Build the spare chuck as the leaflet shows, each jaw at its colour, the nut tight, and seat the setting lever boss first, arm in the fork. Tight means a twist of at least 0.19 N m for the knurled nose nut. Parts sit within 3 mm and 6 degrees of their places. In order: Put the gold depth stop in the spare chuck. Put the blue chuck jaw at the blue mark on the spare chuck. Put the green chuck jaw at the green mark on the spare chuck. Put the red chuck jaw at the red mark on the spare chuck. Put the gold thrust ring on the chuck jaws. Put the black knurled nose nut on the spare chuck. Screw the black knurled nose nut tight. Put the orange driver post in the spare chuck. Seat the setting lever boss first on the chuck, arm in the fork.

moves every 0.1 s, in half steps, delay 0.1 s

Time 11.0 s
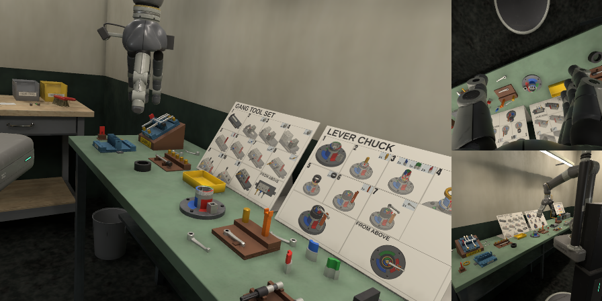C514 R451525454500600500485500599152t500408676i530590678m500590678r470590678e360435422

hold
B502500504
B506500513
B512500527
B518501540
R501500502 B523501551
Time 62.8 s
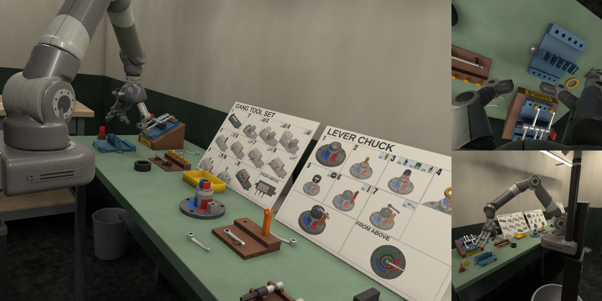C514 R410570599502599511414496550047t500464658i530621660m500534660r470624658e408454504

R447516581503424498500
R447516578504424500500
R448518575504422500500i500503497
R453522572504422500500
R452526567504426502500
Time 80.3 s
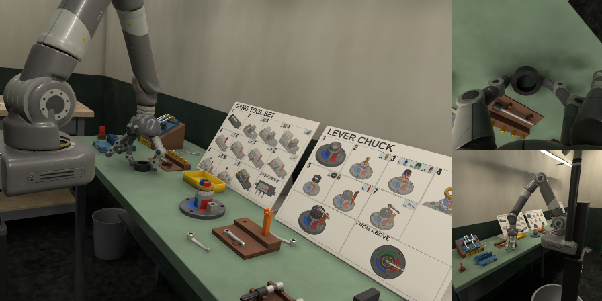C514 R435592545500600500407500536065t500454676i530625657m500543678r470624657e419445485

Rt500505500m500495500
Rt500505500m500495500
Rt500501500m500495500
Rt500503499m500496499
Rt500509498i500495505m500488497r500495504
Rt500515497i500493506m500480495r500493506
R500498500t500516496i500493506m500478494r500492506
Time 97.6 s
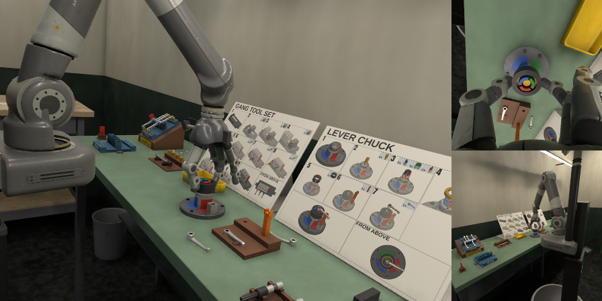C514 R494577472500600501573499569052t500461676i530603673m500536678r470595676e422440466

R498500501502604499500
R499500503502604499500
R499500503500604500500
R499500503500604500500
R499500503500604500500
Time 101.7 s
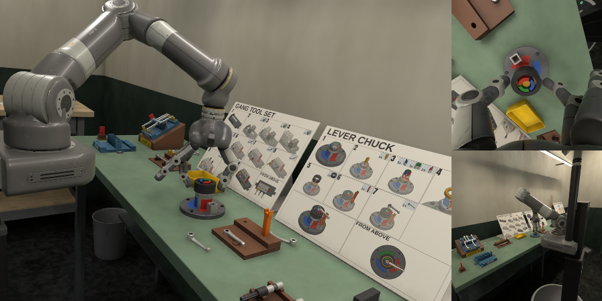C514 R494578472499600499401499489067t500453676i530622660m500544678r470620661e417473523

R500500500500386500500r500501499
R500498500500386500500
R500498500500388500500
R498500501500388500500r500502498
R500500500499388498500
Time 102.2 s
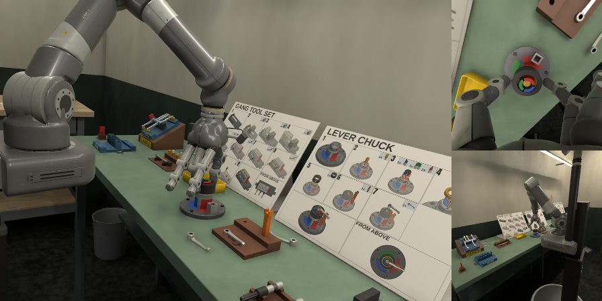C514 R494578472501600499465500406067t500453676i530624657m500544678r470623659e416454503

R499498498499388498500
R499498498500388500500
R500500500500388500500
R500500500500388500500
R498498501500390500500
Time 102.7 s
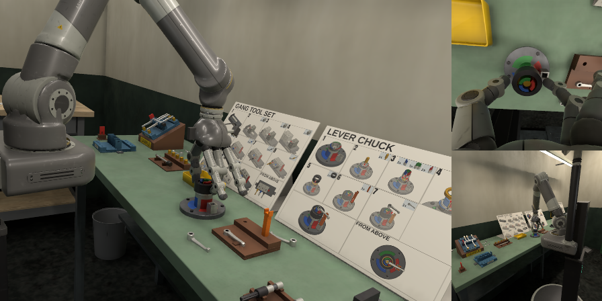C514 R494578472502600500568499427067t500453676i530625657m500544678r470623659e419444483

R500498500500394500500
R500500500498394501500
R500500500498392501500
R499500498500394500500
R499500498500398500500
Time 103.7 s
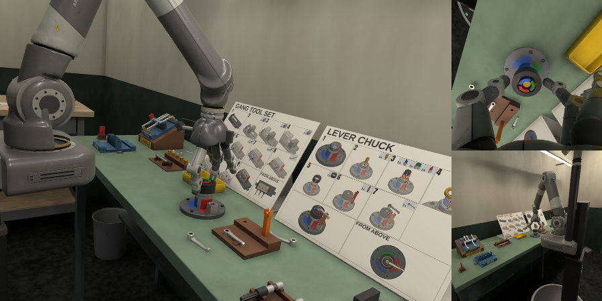C514 R493578472500600501533499595067t500453676i530625657m500544678r470623659e422440466

R500500500498398501500
R502498499498398501500
R502500499500398500500
R500500500500398500500
R498500501500402500500
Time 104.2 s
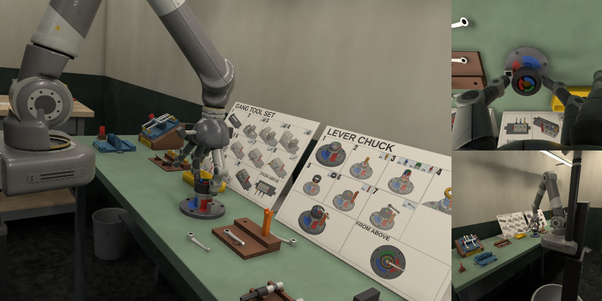C514 R494577472499600500438499579067t500453676i530625657m500544678r470623659e423440463

R501500502500410500500
R500500500500440500500
R500500500500478500500
hold
hold
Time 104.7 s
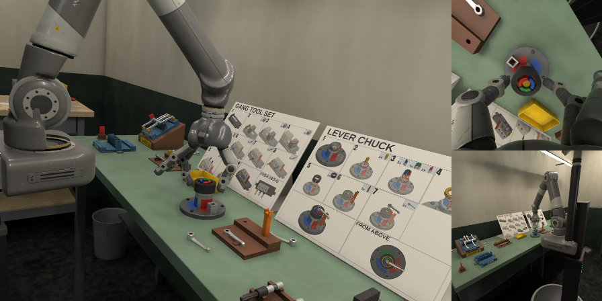C514 R494577472499600499403499525067t500453676i530625657m500544678r470623659e424440461

Rt500505500m500495500r500502498
hold
Rt500505500
Rt500505500m500495500
Rt500505500m500495500
Rt500501500m500495500
Rt500502500m500497500
Rt500509498i500496504m500487497r500500499
Rt500516496i500493506m500477494r500496503
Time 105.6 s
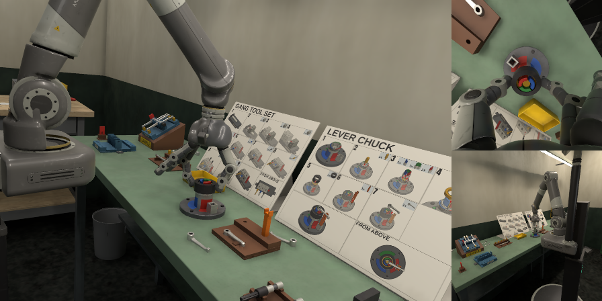C514 R494577472499600499403499525055t500459676i530625657m500537678r470622660e424440461

Rt500519495i500493506m500473492r500493506
R500500500500508500500t500519495i500492506m500473492r500493505
R500498500500526500500i500492506r500495504
R500498500500550500500i500492506r500496503
R500498500502578499500i500492505r500494504
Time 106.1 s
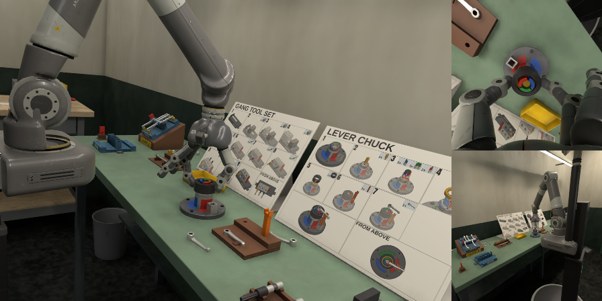C514 R494578472499600499406499534052t500461675i530615665m500536678r470612668e424440461

R500498500499596498500i500492505r500497502
R500498500500602500500i500492505
R498498501500604500500i500492505r500499501e494502518
R497500499500604500500i500492504
R498500501500604500500
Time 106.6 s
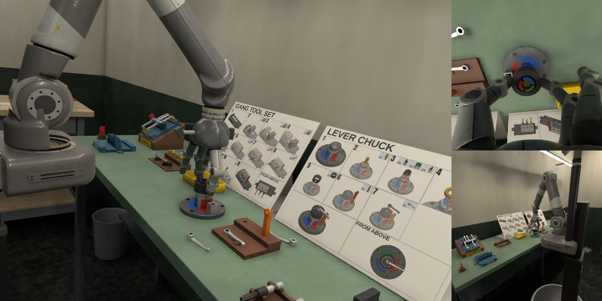C514 R494578472499600500467499594052t500461675i530603672m500536678r470608670e423440464

R498498501500604500500m500473492r500501499
R498498501500604500500i500496501r500501499
R498500501500604500500
R498500501500602500500r500497501
R498498501500602500500r500496502e492502524
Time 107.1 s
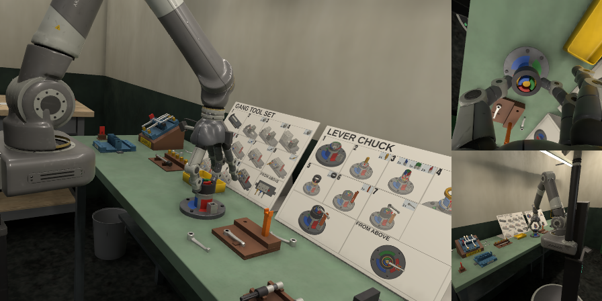C514 R494578472500600501562499578052t500461675i530595676m500536678r470607671e422440468

R498500501500604500500r500495503
R498500501500604500500r500494503
R498498501500604500500
R498500501500606500500
R498500501500606500500t500518496r500497501e491510539
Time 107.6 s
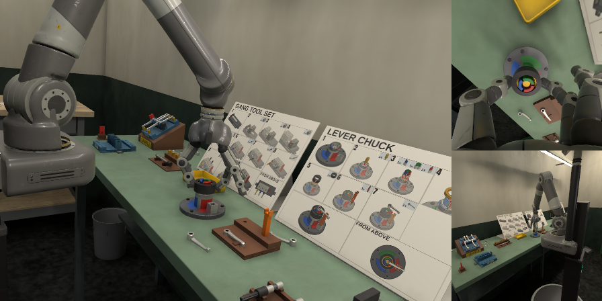C514 R494578472501600501599499489052t500461675i530594676m500536678r470599674e420442475

R498500501503608501500r500497501
R499500503502608499500
R498500501500608500500e490522560
R499500503501610502500
R499500503501610502500
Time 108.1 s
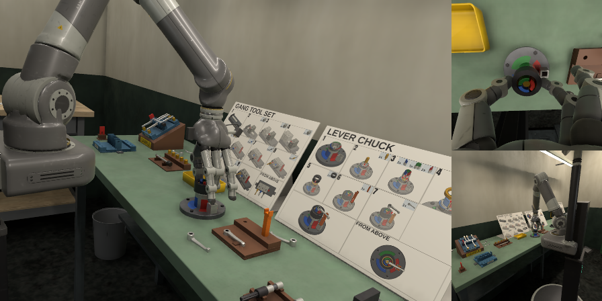C514 R494578472502600500540499408051t500461675i530594676m500536678r470596676e418446487

R498500501500608500500
R498500501500608500500
R498500501500608500500
R500500500500608500500
R500500500500610500500
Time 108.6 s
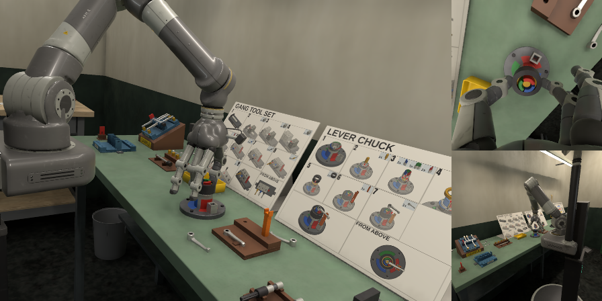C514 R494578472501600499440499420051t500461676i530594676m500536678r470596676e416458508

R498500501502610499500
R498500501502608499500
R500500500501608502500
R500500500501608502500
R498500501500608500500
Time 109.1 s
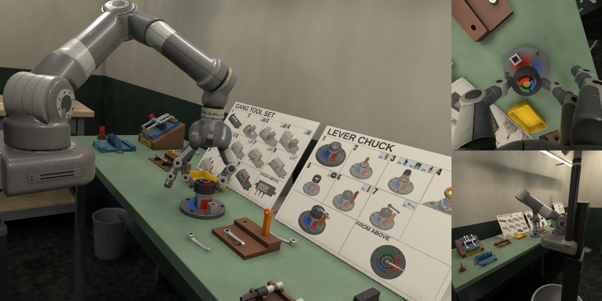C514 R494578472499600499401500514051t500461676i530594676m500536678r470596676e417478526

R497500499500606500500
R497500499500590500500e513576532
R499500498500566500500e514582529
R499500498500538500500e513566520
hold
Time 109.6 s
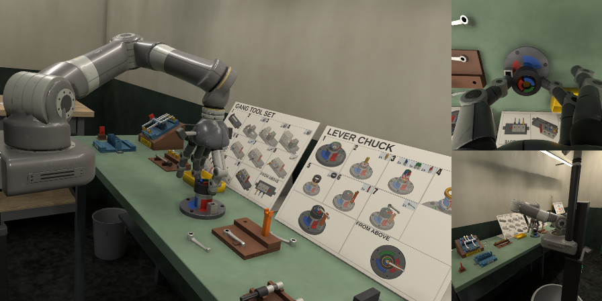C514 R494578472499600500445500583051t500461676i530594676m500536678r470596676e420500537

hold
hold
R498500501500500500500
hold
hold
R499500498500496500500t500513497m500481495r500499500e503508501
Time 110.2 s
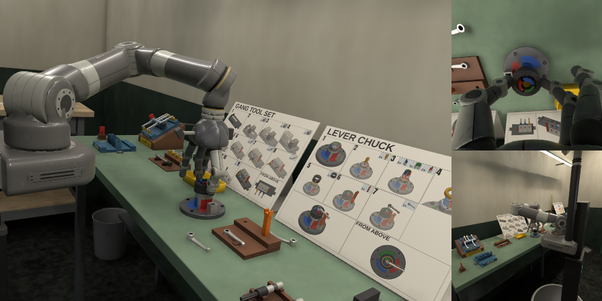C514 R494578472500600500454500589051t500461676i530594676m500536678r470596676e421504538

R499500498500494500500t500504499m500494499r500499500e504514502
R498500501500490500500t500499500m500501500r500501500e502516503
R498500501500484500500t500498500m500502500r500501500e501508502
R500500500500472500500t500497500m500503500
R500500500500456500500t500496500i500502499m500505500r500501499e493458488
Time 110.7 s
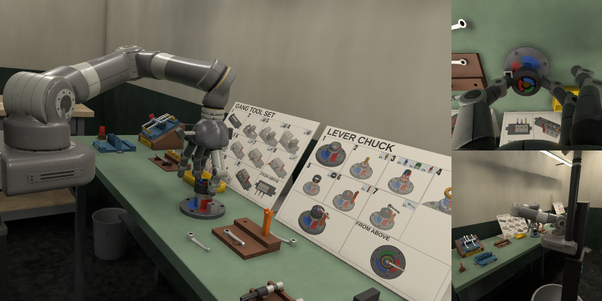C514 R494578472500600500447500585055t500459676i530594676m500537678r470596676e421507539

R500500500500436500500t500494500i500516492m500506500r500515492
R500500500500416500500t500496500i500520489r500517491
R500498500500400500500r500516490
R500498500497392499500i500516489r500514489e484416463
R500498500499388498500i500511492r500512490
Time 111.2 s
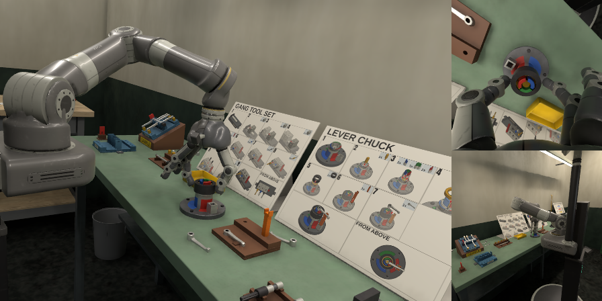C514 R494578472499600500405499532066t500454676i530612667m500543678r470611668e419491533

R500500500500386500500i500509493r500510492
R500500500499388498500r500505496
R500498500499388498500r500503498
R498498501500388500500
R500500500500388500500i500501499
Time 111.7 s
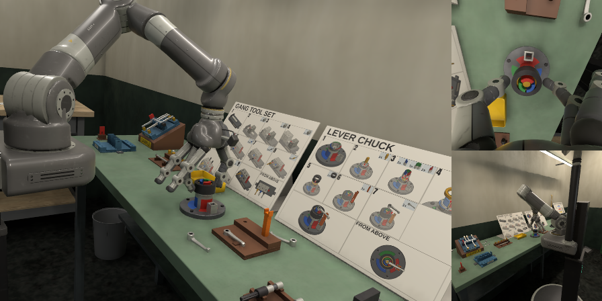C514 R494578472501600499429500430067t500454676i530624658m500544678r470624657e416468518

R502500499499388498500
R500498500499388498500
R498498501500388500500
R500500500500388500500
R499500498500388500500
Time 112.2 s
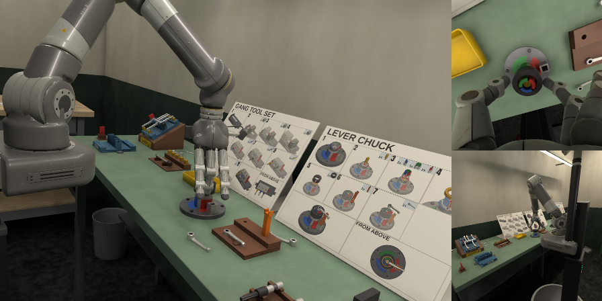C514 R494578472501600500530500405067t500454676i530624657m500544678r470625657e417450497

R497498499500388500500
R500498500499388498500
R500500500499388498500e507486455
R500500500498390501500
R500500500498392501500
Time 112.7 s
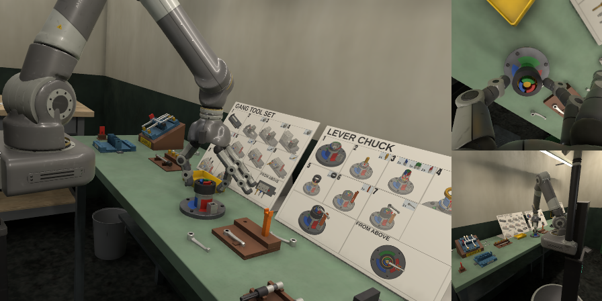C514 R494578472502600501599499483067t500454676i530624657m500544678r470625657e419443479

R500498500500394500500
R499498498500394500500
R499500498500394500500
R500500500500396500500
R502500499500398500500
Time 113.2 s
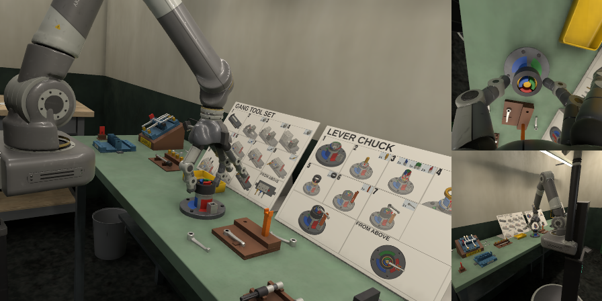C514 R493578472500600501564499577067t500454676i530624657m500544678r470625657e422441470

R500500500498398501500
R500500500498398501500
R500500500500398500500e502500492
R502500499500398500500
R501500502500398500500
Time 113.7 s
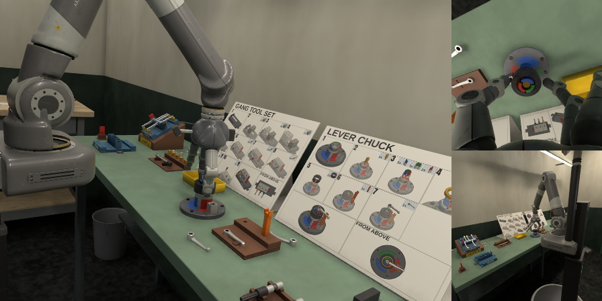C514 R493578472499600500470500595067t500454676i530624657m500544678r470625657e423440466

R503500501500400500500
R502500499500404500500
R500500500500414500500
R500500500500448500500
hold
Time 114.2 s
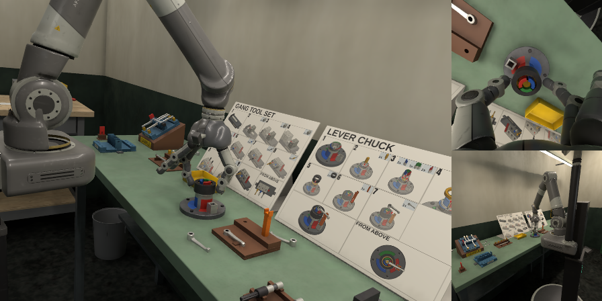C514 R494578472499600499405500532067t500454676i530624657m500544678r470625657e424440462

hold
hold
Rt500505500m500495500
hold
Rt500505500m500495500
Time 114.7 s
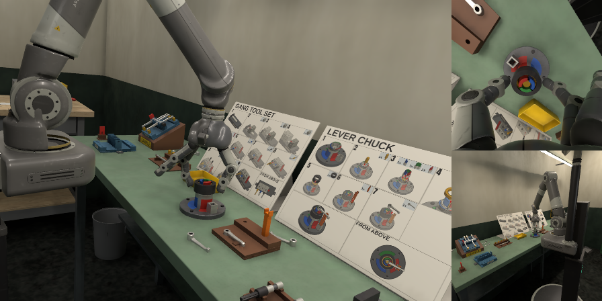C514 R494578472499600499403500525064t500455676i530624657m500542678r470625657e424440462

Rt500505500m500495500
Rt500505500m500495500
Rt500501500m500499500
Rt500506499i500497502m500490498r500498502
Rt500513497i500493506m500480495r500495505
Rt500518495i500493506m500473492r500492506
Ri500492506r500492507
R500498500500510500500t500519495i500492506m500473492r500492506
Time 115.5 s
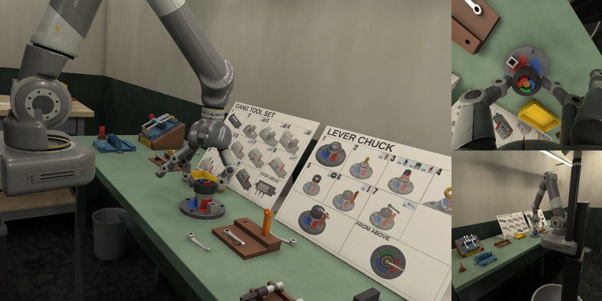C514 R494578472499600499403500526053t500460676i530619661m500537678r470620661e424440462

R498498501500528500500t500518496i500492506r500492506
R498498501500554500500i500492505r500492506
R497498499500580500500i500492505r500492505
R497498499500596500500i500492505r500493504
R497498499500602500500i500492505r500497502e494502518
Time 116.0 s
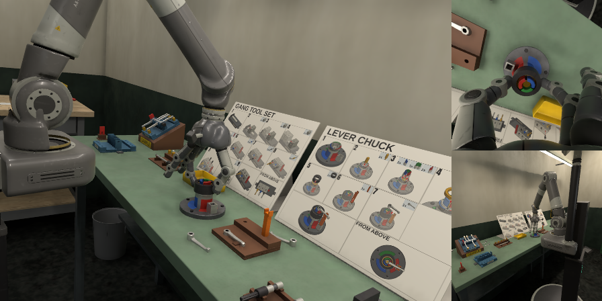C514 R494578472499600500421499561052t500460675i530607670m500536678r470609669e424440463

R497498499500604500500i500492504r500496502
R497498499500602500500i500495502r500495502
R497498499500602500500i500497501r500497501
R498498501500604500500i500496501r500496502
R498498501500604500500r500495502
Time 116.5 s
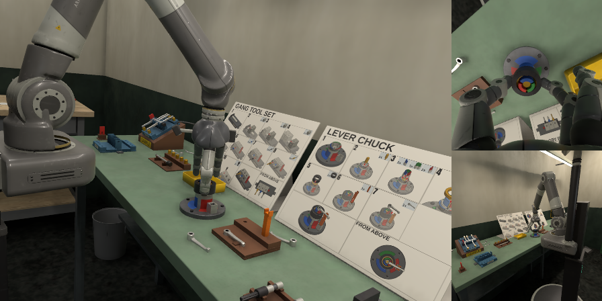C514 R494578472499600501508499600052t500460675i530598675m500536678r470601674e423441467

R497498502500604500500e492502521
R497498502500606500500
R497498502502608499500r500498501
R497498502502608499500e490506530
R497498502501608502500
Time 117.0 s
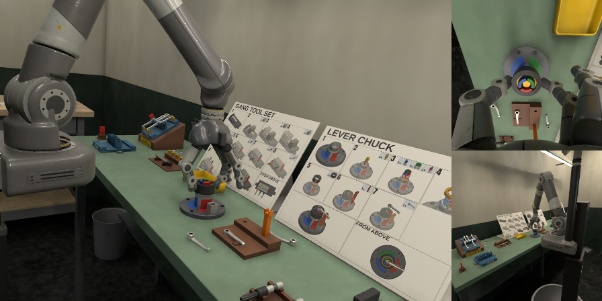C514 R494578472501600501589499545052t500461675i530594676m500536678r470596676e421441473

R497500502501608502500
R498500501500608500500
R499498503500608500500
R499500503500608500500e489522559
R499500503500606500500
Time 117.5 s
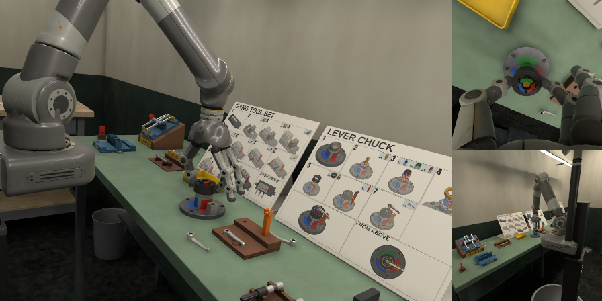C514 R494578472501600500584499446052t500461675i530594676m500537678r470595676e419445484

R499500503500606500500
R498500501500602500500
R498500501500578500500e493534556
R498500501502552499500
R497500499502528499500
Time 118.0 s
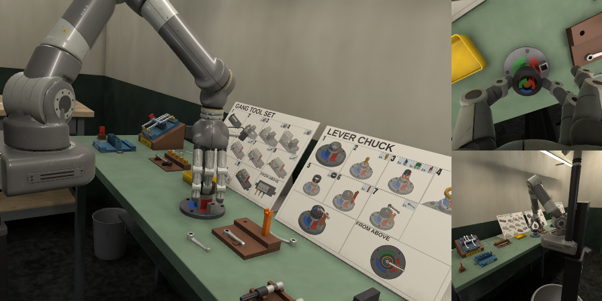C514 R494578472501600499508499400053t500462675i530594676m500538678r470595676e417453501

R493500500501510502500
hold
hold
hold
R491500501t500511497m500480495
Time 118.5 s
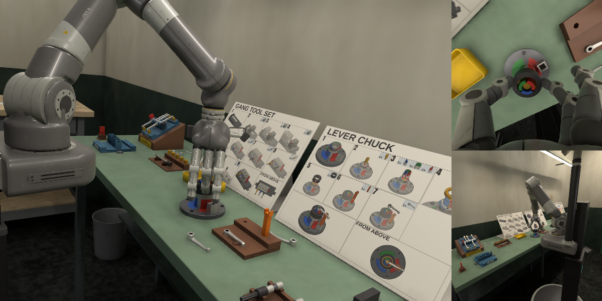C514 R495578472502600500497500400052t500462675i530594676m500537678r470595676e417454503

R491498501t500503499m500494499
Rt500499500m500501500
R491496501t500498500m500502500
R494490501t500497500m500503500
R497482499t500495500i500502499m500503500r500502499
R501470497t500494500i500516492m500505500r500515492
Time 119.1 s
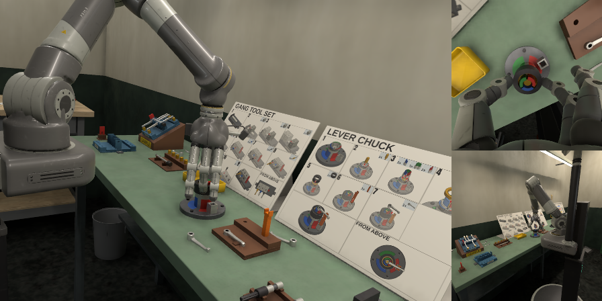C514 R494576472501600500496500400058t500459675i530594676m500541678r470595676e415454503

R501460497i500520489m500503500r500517491
R507460493500496500500i500517490r500520488
R518468487500490500500i500516489r500516489
R534480472498482501500r500513490
R550486455498474501500i500509493e553498476
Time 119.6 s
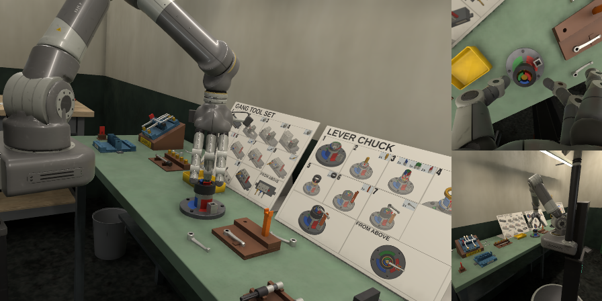C514 R496567470502600500501500400066t500454675i530618663m500544678r470618662e412451499

R562490440501470502500r500504496e571506477
R569494433501468502500i500503497e577512473
R573496428500468500500r500502498e578514466
R572494427501470497500r500503497
R569496426501468497500r500503497
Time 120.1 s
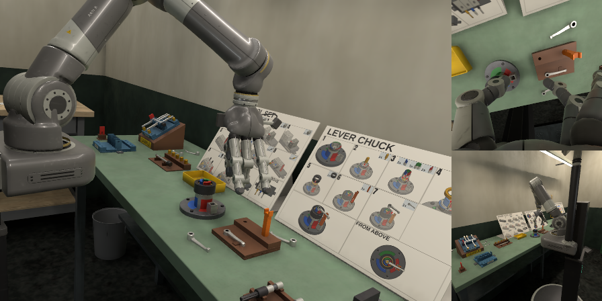C514 R515565452500600500530500405067t500454675i530624657m500544678r470621660e432453491

R568498424500464500500r500504496
R561500431500466500500
R547502443499472498500r500503497
R528504461499482498500r500503497
R515508479
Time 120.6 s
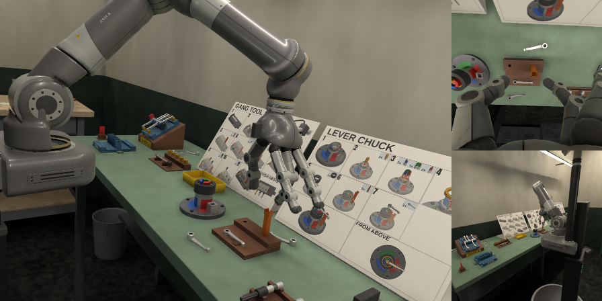C514 R531565434499600500557501418067t500454675i530625657m500544678r470620661e450458479

R506508491r500503497
R502504499501500497500
R500500500r500503497
Rr500503497
Rr500506494
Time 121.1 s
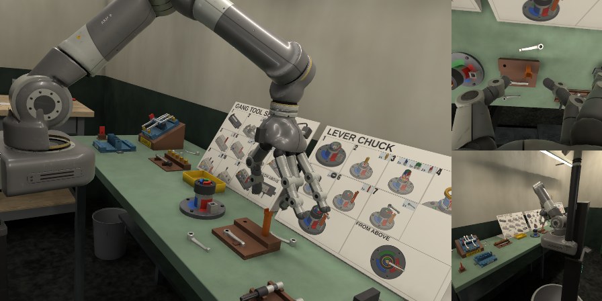C514 R532566433500600501558500419067t500454675i530625657m500544678r470618663e453459477

hold
hold
R501508497498504501500t500505500m500495500
R503518493498508501500t500512500m500488500
R503530493500506500500m500488500
R500538496500504500500t500512500m500488500
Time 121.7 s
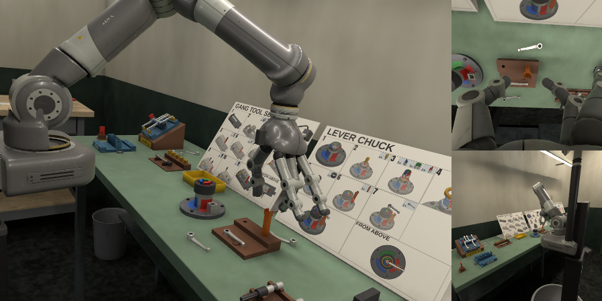C514 R532568432500600500556500417059t500458676i530625657m500540678r470619662e454460478

R499532498t500506499i500498502m500491498r500505496
R498522501t500502500i500500501m500497500r500506495
R500512500t500505499i500499501m500492498r500505496
Rt500512497i500494505m500481495r500499500
Rt500502500i500499500m500497500r500501499
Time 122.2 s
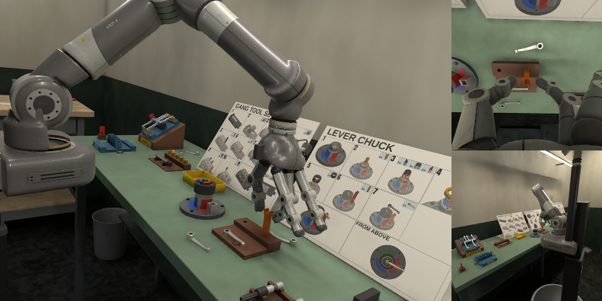C514 R532576431500600500554500416037t500468675i530625657m500528677r470623659e457463478

Rt500499501m500506502r500502498
Rt500495502i500508493
hold
hold
hold
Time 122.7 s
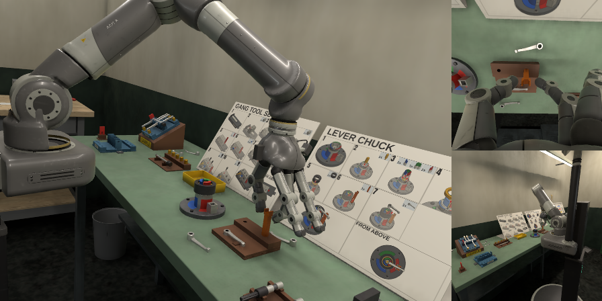C514 R532576431500600500554500416034t500470676i530621661m500527678r470624657e457463478

Ri500504496
hold
hold
hold
Rt500505500i500503498m500495500
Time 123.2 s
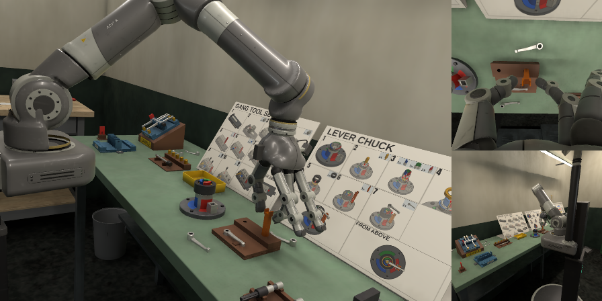C514 R532576431500600500554500416035t500470676i530622659m500528678r470625657e457463478

hold
Rm500495500
Rt500505500m500495500
Rt500505500m500495500
Rm500495500
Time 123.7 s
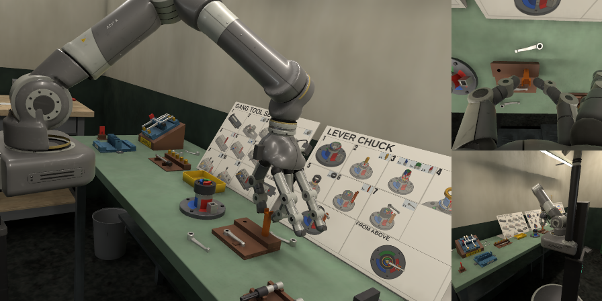C514 R532576431500600500554500416025t500474676i530624657m500523678r470625657e457463478

Rt500505500m500495500
Rt500505500m500495500
Rm500495500
Rt500502499i500499501m500495498r500499501
Rt500505498i500494505m500490496r500494505
